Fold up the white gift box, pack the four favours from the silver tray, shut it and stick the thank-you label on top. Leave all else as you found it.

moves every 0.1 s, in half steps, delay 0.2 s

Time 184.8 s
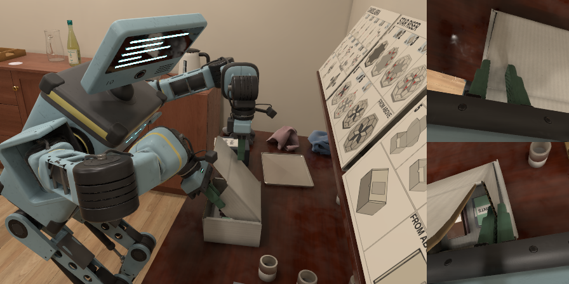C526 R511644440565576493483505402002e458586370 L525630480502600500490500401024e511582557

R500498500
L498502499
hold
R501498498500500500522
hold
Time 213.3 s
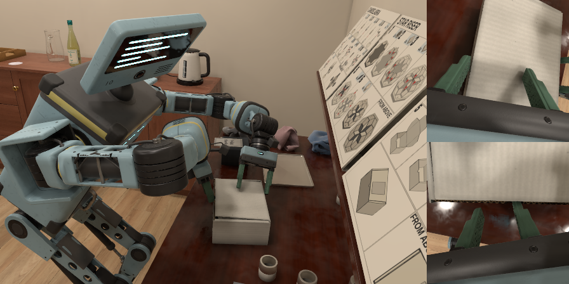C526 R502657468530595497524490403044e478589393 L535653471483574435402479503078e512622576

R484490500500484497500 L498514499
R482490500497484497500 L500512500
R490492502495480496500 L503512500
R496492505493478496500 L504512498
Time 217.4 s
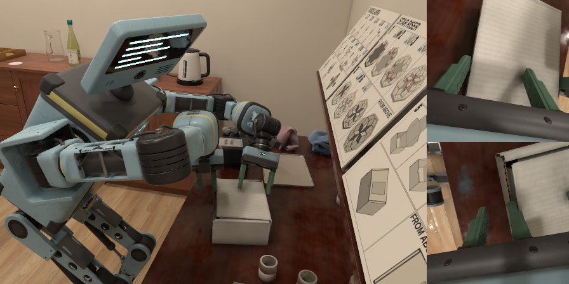C526 R500655472512599500599488500030e479586398 L536654471481574436402479505078e512622575

R490506499
R492506501500500500500
R492504501500500497500 L504510498
R493502499501500493500
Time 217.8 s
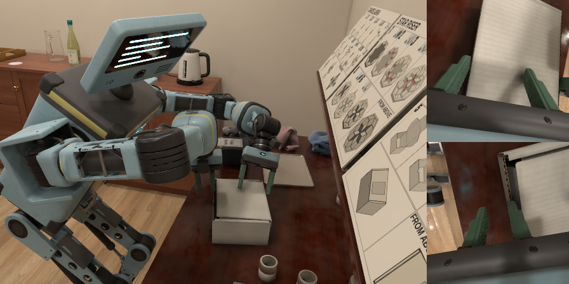C526 R499655472511599500599489500030e479585398 L536654471481574436402479505078e512622575

R496498499499500489500
R503496500498500483500
R510496501500500479500
R514498499501500480500
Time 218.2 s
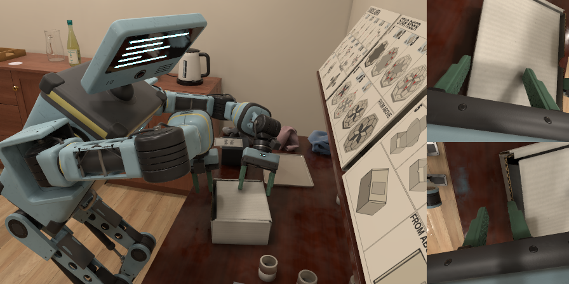C526 R497655472516599500599484500030e478584397 L536655471481575436402479504078e512622574

R514500499500500482500e496488505
R511502499500500484500
R507504501502500488500
hold
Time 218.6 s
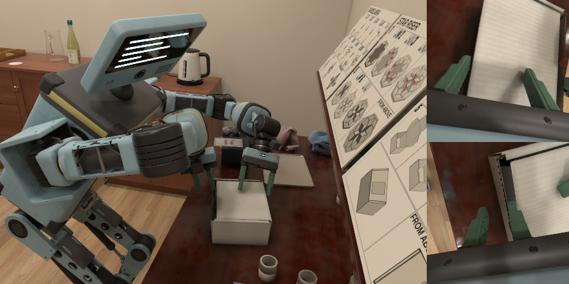C526 R500654472531595500595469500030e477582398 L536655471481575436402479504078e512622574

hold
hold
R506500499
R511498499
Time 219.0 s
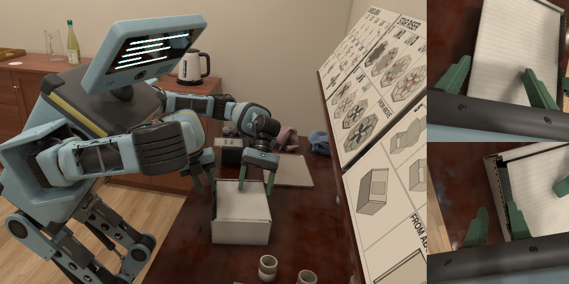C526 R500655472536593501593464500030e477581398 L536655471481575436402479504078e512622574

R514498499
R516500500
R518500500
R518498500
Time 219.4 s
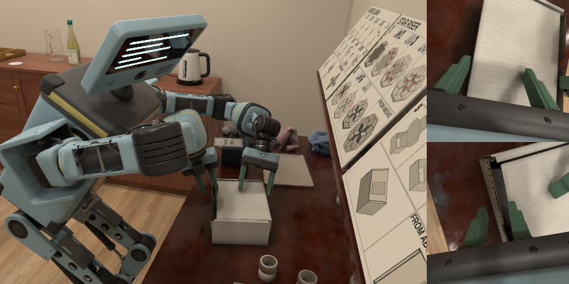C526 R503655472536593501593464500030e477582398 L536655471481575436402479504078e512622574

R516500500 L501502498
R516502500 L498504499
R514502499
R511500499498500499500 L496504499
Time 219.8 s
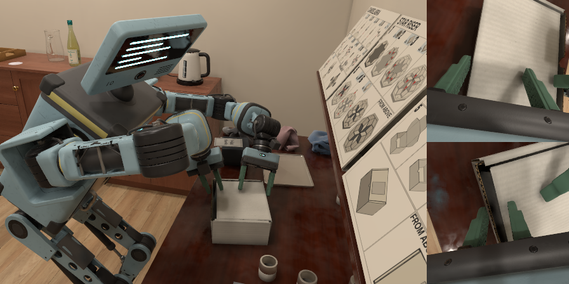C526 R506655472536593501593464500030e477582398 L536655471481575436402479504078e512622574

R511500499 L493504499
R511502499 L491504498
R510502501 L491502498
R508502499 L491502498
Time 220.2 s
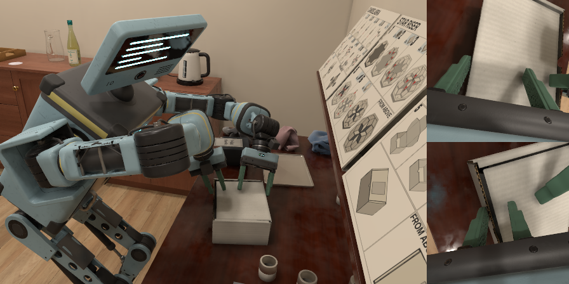C526 R508654472536593500593464500030e478583398 L535655471482575436402480504078e512623575

hold
L494502498
hold
hold
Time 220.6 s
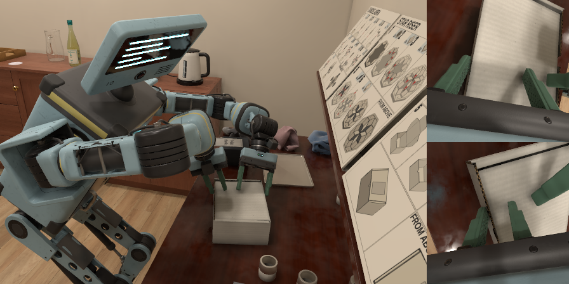C526 R509654472535594500594465500031e478583398 L535655471483575436402481504079e512622575

R501500498 L498500499
R497498497 L506496499
R493494496 L509492502
R488490498e494486498 L509486505
R491482498 L507476514
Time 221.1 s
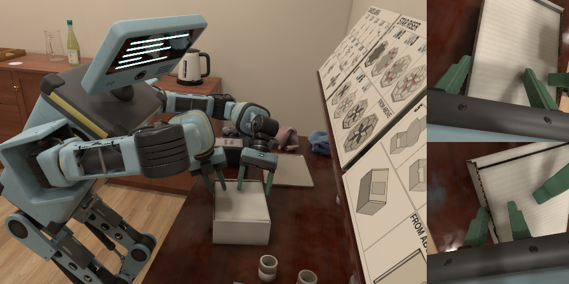C526 R508654472536593500593464500030e478583398 L535654471482575436402480504078e512622575

R494474495 L507464519
R496470489501498498500 L504458524
R499472486503496500500 L500458528
R502474478504490498500 L500460537
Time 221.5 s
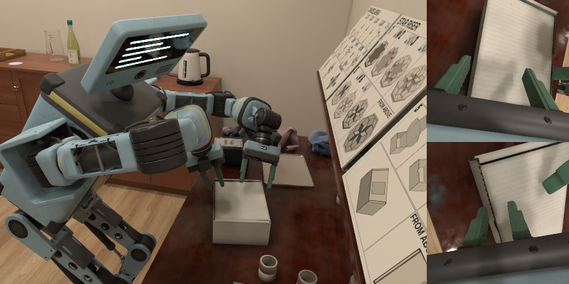C526 R506650471536593500593464501030e476580397 L537648474482575436402480504078e512620576

R506472474508484496500 L497462544
R507472472509480495500 L494462547
R509472474509480495500 L494460547
R509474474509480495500 L497460547
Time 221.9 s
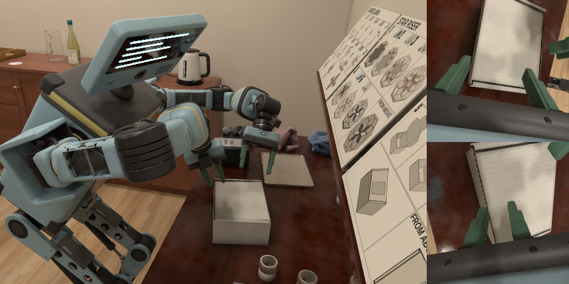C526 R507644466538592508592462507030e472579389 L536640483482575436402480504078e510617582

R509476471509480495500 L497462547
R508474468509480495500e459512450 L496462546
R508472468509480495500 L494462545e484478531
R509474471509480495500 L496462546
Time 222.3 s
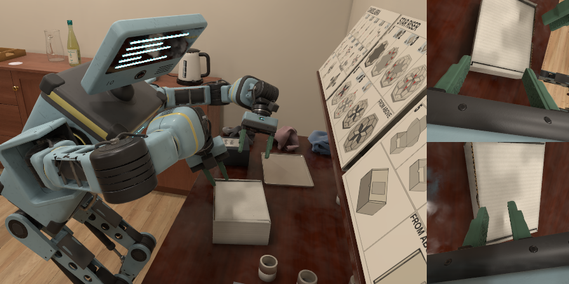C526 R509638460539590520589457518030e464582377 L536631493482575436402480504078e507613590

R509478474509482495500 L497462544
R508484478508486496500 L498472537
R506484484505490497500 L500476531
R502490491 L500488518
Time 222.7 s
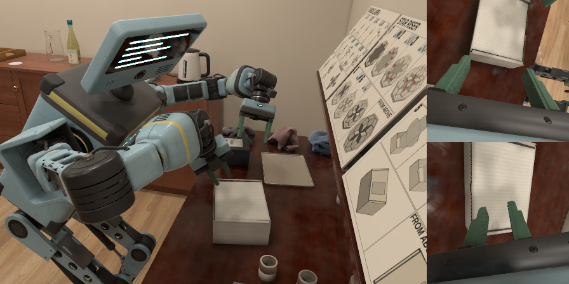C526 R511633454539586532584452527030e456585368 L535623502482575436402480504078e504609596

R501496496500498500500
R501500498 L500500500
hold
hold
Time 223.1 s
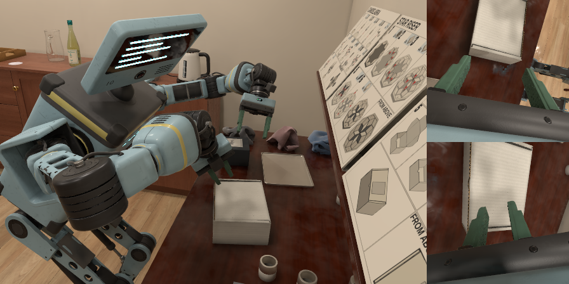C526 R511631452539586534582451529030e453587366 L535621506482575436402480504078e502608598

B495496500
B487490500
B477483500
B468476499
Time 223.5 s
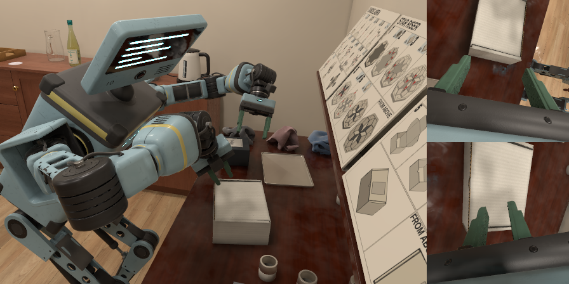C526 R510631452538586534582451529030e453587365 L534621505482575436402479504078e502608598

B462471499
B458468499
B455466500
B456467500
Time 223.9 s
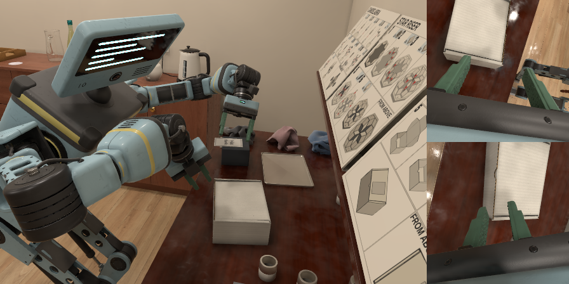C526 R496631445539586534582451529030e438587359 L520621499482575436402480504078e488608591

B458468499
B463472499
B469477499
B477483500
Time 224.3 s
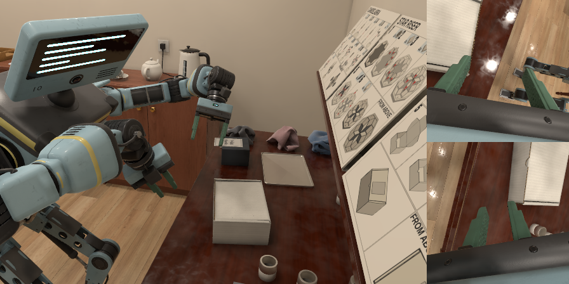C526 R474631435539586534582451529030e416587348 L498621488482575436402480504078e466608581

B486489500
hold
hold
hold
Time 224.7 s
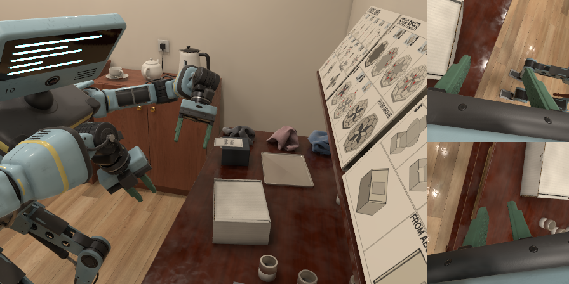C526 R462631429539585534582451529030e404587343 L485621482482575437402480504078e454608575

hold
hold
hold
hold
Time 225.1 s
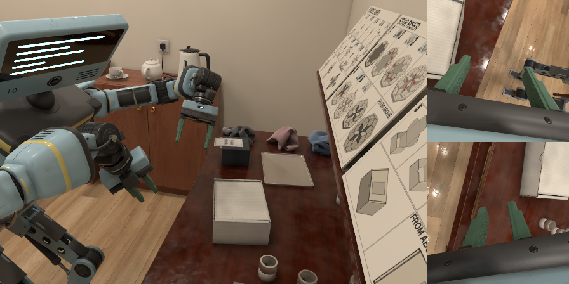C526 R463631429539586534582451529030e405587343 L486621483482575436402480505078e454608575

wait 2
L500502500499498502500
L503504500495494503500
L504506501492488506500
L504508501488484508500
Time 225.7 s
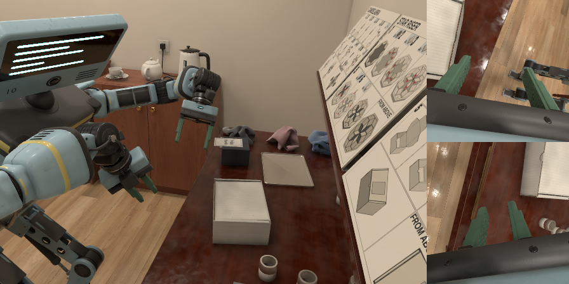C526 R462631429539586534582451529030e404587343 L486621482482574436402479504078e454609576

L506510502485482511500
L509512505483478514500
L509514508480472517500e472514537
L512512510477468518500
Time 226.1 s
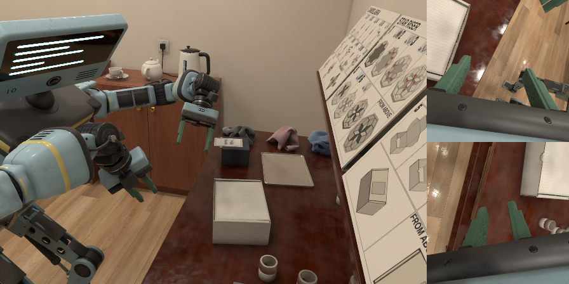C526 R462631429539586534582451529030e404587343 L487623483485568428404473496078e452612579

L514512514476466519500
L516512518474462522500
L518514525473458527500
L520512532473456527500
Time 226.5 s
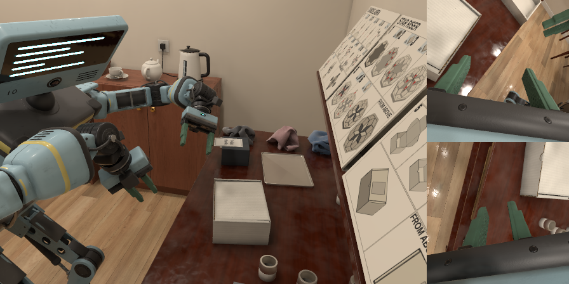C526 R462631429539586534582451529030e404587343 L490625485494554416411459480078e445616588

L522512539471454528500
L523514548470452527500
L525514555470450527500
L523514563470448530500
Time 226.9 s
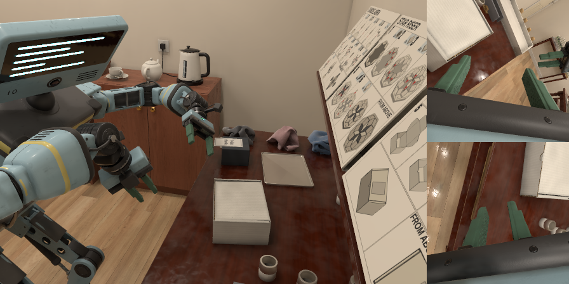C526 R463631429539586534582451529030e404587343 L494629493517534408434434463078e434619597

L522516570471448528500
L518518578471446525500
L516518584471446525500
L511516590474446522500
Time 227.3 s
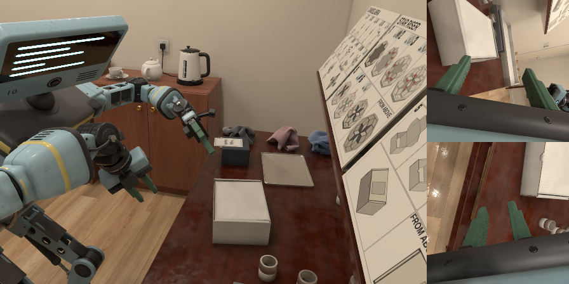C526 R463631429539586534582451529030e404587343 L499632507547521414465415460078e419617606

L507516592475448521500
L500516594477448518500e444454513
L494516594479450516500
L488514592481452513500
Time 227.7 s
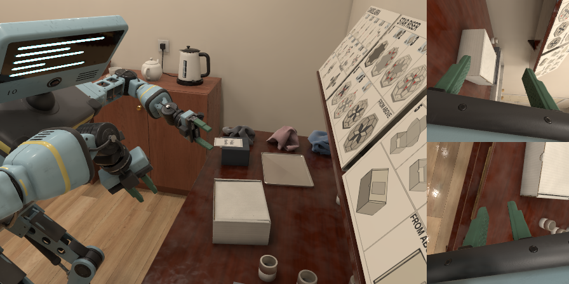C526 R463631429539586534582451529030e404587343 L501635526574516435495405471078e406610611

L485512589485454511500e460452501
L482506584488456508500
L478504576488460505500e471454494
L478502570489464504500
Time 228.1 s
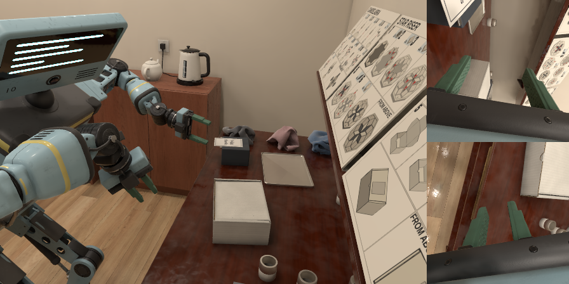C526 R462631429539586534582451529030e404586343 L498638545591517462512402484078e395600613

L478502560493470502500e480462493
L479498553494474501500
L480498543496478502500e490470494
L485498534497482500500
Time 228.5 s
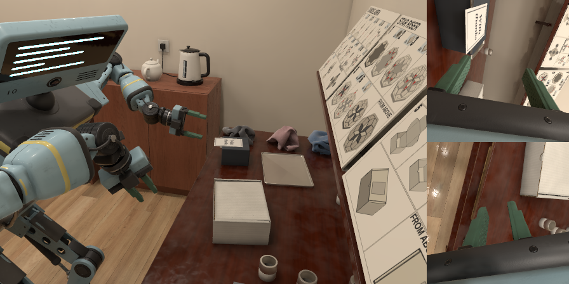C526 R463631429539586534582451529030e404587343 L494638559597517484516401495078e389591611

L488498524497486500500
L493500515499492502500
L496498507500496500500
hold
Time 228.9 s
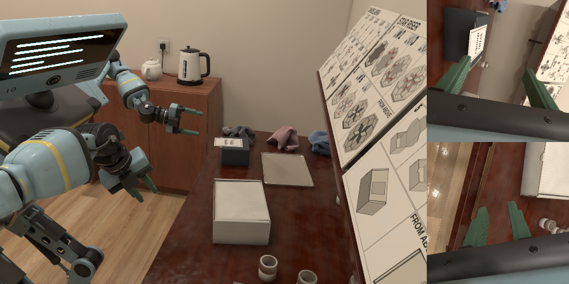C526 R462631429539586534582451529030e404586343 L490638566598517495517402499078e387587610

hold
L501502498500500500460
L503510500500500497460
L507518501499500494460
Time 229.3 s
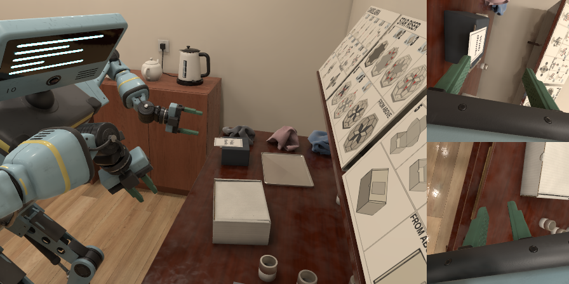C526 R462631429539586534582451529030e404586343 L490638567598517497517402500078e387586610

L508526499499500492466
L510532498501500490500
L513536500501500490500
L516538500501500490500
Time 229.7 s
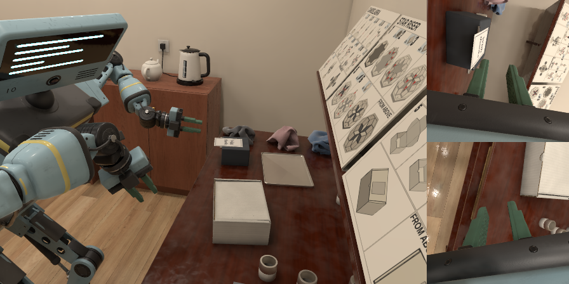C526 R463631429539586534582451529030e404586343 L491642566599513497513401500023e390590611

L516536500499500489500
L514536499499500489500
L517530498499500492500
L521524500499500494500
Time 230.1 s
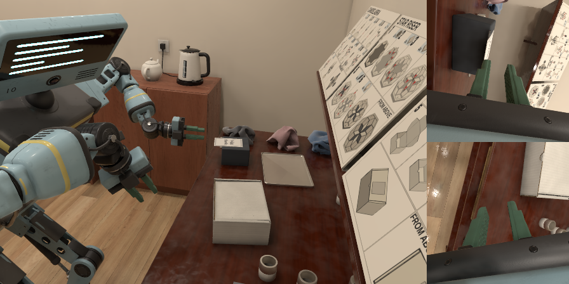C526 R463631429539586534582451529030e404586343 L495650566600505497505400500022e396599612

L523518498
L521514497500500497500
L514508499
hold
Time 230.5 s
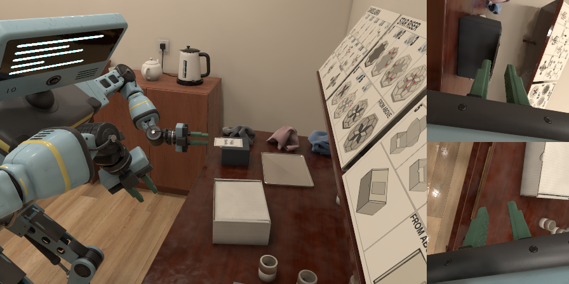C526 R463631429539586534582451529030e404586343 L499655566600501497501400500022e402606612

hold
hold
L507500501
L514498502
L523498501
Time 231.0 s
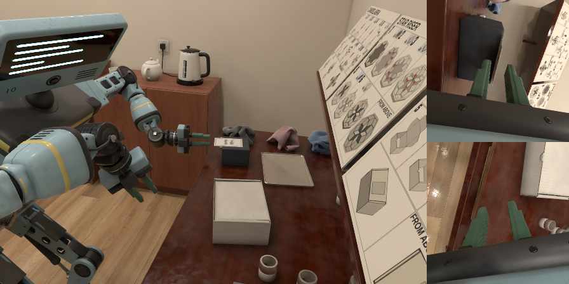C526 R462631429539586534582451529030e404586343 L500656566600500497500400500022e403608612

L526498501
L526500501
L524500499
L523500498
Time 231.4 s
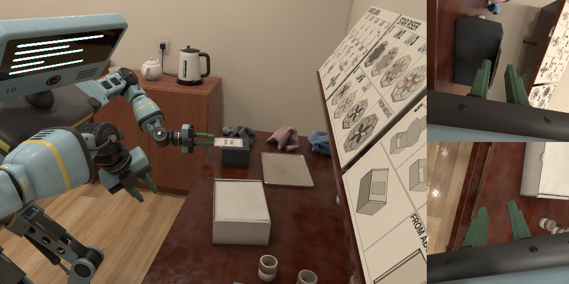C526 R463631429539586534582451529030e404586343 L505655566600500497500400500022e404610611

L518500497
L511500499
L503500500
hold
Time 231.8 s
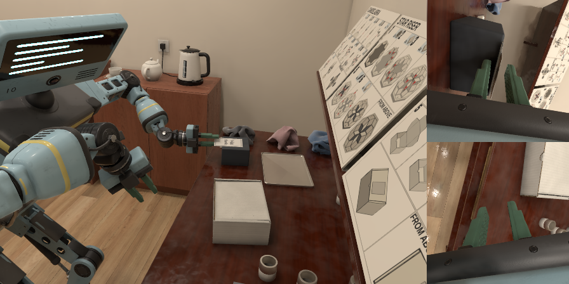C526 R463631429539586534582451529030e404586343 L510655566600500497500400500022e406613611

hold
L500500500500500500478
hold
hold
hold
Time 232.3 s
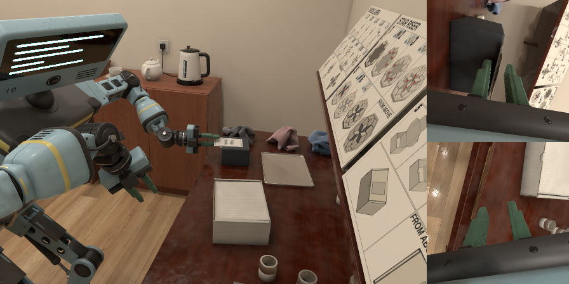C526 R463631429539586534582451529030e404586343 L510655566600500497500400500014e407613611

hold
hold
L500498500500500503500
L498494499501500506500
L497492500501500506500
